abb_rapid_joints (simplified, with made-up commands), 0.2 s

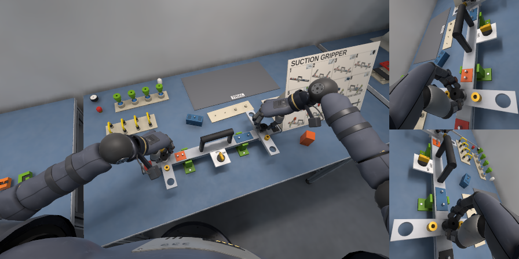R joints 38 38 -37 81 82 -78 -63, 536 -215 108, -1 -1 -100, 12 99 -1, 19, tips 15 29 124, 24 63 125, 7 64 125, -10 40 61, -21 40 55. L joints 7 46 -39 132 26 -68 24, 377 142 108, 0 1 -100, -83 55 1, 19, tips 16 -30 124, 24 -64 125, 6 -64 124, -10 -40 61, -21 -40 55. Torso joints 811. Base. Head 6 57. Camera 120 7 689, 54 6 -84, 10 -99 0
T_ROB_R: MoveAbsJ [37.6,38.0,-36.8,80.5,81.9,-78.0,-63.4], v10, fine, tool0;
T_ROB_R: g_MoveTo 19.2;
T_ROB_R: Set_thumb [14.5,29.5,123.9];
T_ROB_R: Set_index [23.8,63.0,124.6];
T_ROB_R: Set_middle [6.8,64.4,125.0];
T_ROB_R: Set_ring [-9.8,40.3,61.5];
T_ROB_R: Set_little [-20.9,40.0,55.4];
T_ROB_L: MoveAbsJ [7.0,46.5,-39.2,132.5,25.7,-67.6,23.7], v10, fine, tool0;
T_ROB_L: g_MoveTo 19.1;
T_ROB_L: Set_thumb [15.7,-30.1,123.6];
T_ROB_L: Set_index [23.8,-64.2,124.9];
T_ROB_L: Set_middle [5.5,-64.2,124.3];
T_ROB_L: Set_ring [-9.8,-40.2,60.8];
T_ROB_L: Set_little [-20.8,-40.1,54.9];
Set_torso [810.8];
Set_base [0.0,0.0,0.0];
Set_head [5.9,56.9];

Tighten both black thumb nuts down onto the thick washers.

T_ROB_R: MoveAbsJ [27.4,39.7,-30.0,93.5,66.6,-67.1,-33.2], v300, fine, tool0;
T_ROB_R: g_MoveTo 4.6;
T_ROB_R: Set_thumb [16.9,48.0,118.6];
T_ROB_R: Set_index [22.5,55.0,122.5];
T_ROB_R: Set_middle [6.2,54.6,121.7];
T_ROB_R: Set_ring [-9.8,40.3,58.5];
T_ROB_R: Set_little [-20.9,40.0,53.4];
T_ROB_L: MoveAbsJ [17.6,54.0,-45.1,126.0,53.3,-56.9,-6.4], v300, fine, tool0;
T_ROB_L: g_MoveTo 4.1;
T_ROB_L: Set_thumb [16.5,-47.7,117.8];
T_ROB_L: Set_index [21.8,-54.5,122.1];
T_ROB_L: Set_middle [5.4,-56.4,121.5];
T_ROB_L: Set_ring [-9.8,-40.2,58.6];
T_ROB_L: Set_little [-20.9,-39.9,53.5];
Set_head [5.8,56.9];
